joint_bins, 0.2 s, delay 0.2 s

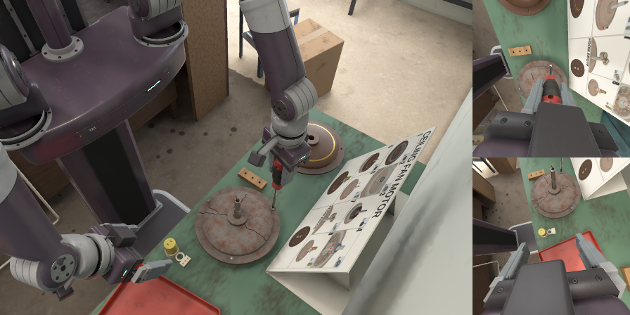R joints 22 14 59 88 51 45 -154, 369 -183 206, 4 57 -82, 100 -7 0, 94. L joints -9 31 32 85 0 31 81, 469 127 205, 0 0 -100, 95 -30 0, 33. Torso joints 864. Base. Camera 676 -288 865, -38 47 -80, 78 63 0

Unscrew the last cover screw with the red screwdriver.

128 128 128 128 128 128 128 255 127 129 127 127 128 129 68 63 128 128 128 128
